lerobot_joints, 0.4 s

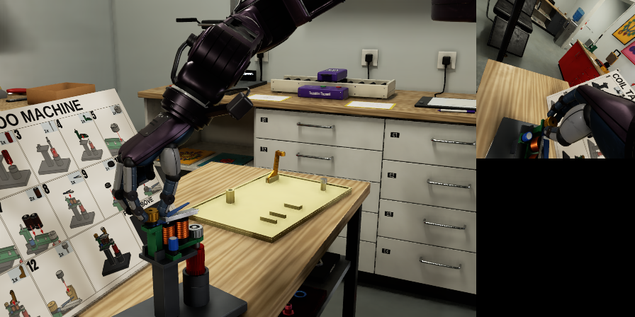R joints 60 16 -88 92 27 -66 66, 501 76 170, 0 1 -100, 94 35 0, 12, tips 13 27 104, 20 51 105, 5 52 105, -8 35 47, -18 35 43. Torso joints 890. Base. Camera 435 683 402, -6 -96 -27, -100 7 0
{"j1.pos": 59.6, "j2.pos": 15.6, "j3.pos": -88.4, "j4.pos": 92.1, "j5.pos": 26.9, "j6.pos": -65.8, "j7.pos": 65.8, "grip.pos": 15, "thumb_x.pos": 12.5, "thumb_y.pos": 26.7, "thumb_z.pos": 104.2, "index_x.pos": 20.0, "index_y.pos": 51.0, "index_z.pos": 105.3, "middle_x.pos": 5.1, "middle_y.pos": 51.8, "middle_z.pos": 104.7, "ring_x.pos": -8.4, "ring_y.pos": 34.8, "ring_z.pos": 47.4, "little_x.pos": -18.0, "little_y.pos": 34.5, "little_z.pos": 42.8, "t1.pos": 889.7, "forward.pos": 0.0, "left.pos": 0.0, "turn_left.pos": 0.0}

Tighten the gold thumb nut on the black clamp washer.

{"j1.pos": 59.5, "j2.pos": 15.4, "j3.pos": -88.4, "j4.pos": 91.9, "j5.pos": 26.9, "j6.pos": -66.3, "j7.pos": 65.8, "grip.pos": 0, "thumb_x.pos": 14.2, "thumb_y.pos": 35.7, "thumb_z.pos": 101.7, "index_x.pos": 19.0, "index_y.pos": 46.5, "index_z.pos": 103.8, "middle_x.pos": 5.0, "middle_y.pos": 47.9, "middle_z.pos": 103.3, "ring_x.pos": -9.0, "ring_y.pos": 35.3, "ring_z.pos": 47.0, "little_x.pos": -17.9, "little_y.pos": 35.0, "little_z.pos": 42.7, "t1.pos": 889.7, "forward.pos": 0.1, "left.pos": 0.0, "turn_left.pos": 0.0}
